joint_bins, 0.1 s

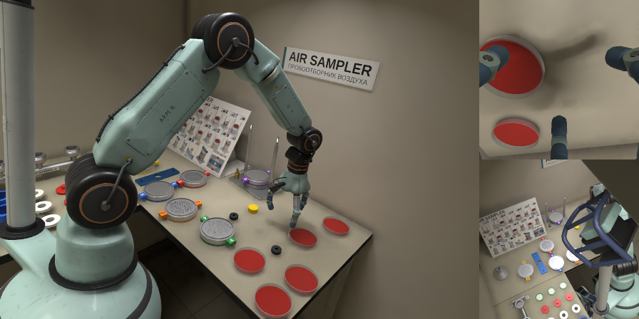R joints 26 27 101 7 43 -71, 428 -220 67, 1 0 -100, 77 64 1, 96, tips 0 -58 147, 47 27 147, -48 28 147. Torso joints 202. Base. Camera -297 -462 586, 77 47 -43, 56 -82 10

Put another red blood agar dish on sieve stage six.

134 131 125 130 129 122 181 128 128 128 128 128 128 128 128 128 128 128 128 128
